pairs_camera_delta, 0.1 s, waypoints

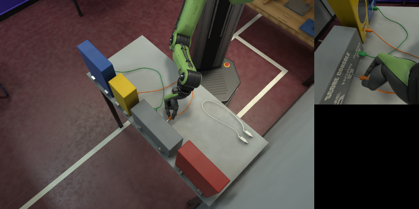R 66 53 1059, 0 94 34, -56 -28 78, 3, tips 16 34 124, 16 60 125, 6 45 64, -10 43 57. Camera 1029, -3 -44 -90

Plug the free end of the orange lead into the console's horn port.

position x=-2 y=+2 z=-1 rotation rx=+0.4 ry=-0.5 rz=-0.3 grip=-3 thumb thumb_x=+0 thumb_y=+6 thumb_z=-2 index index_x=+1 index_y=-8 index_z=-2 middle middle_x=+0 middle_y=+0 middle_z=+0 ring ring_x=+0 ring_y=+0 ring_z=+0
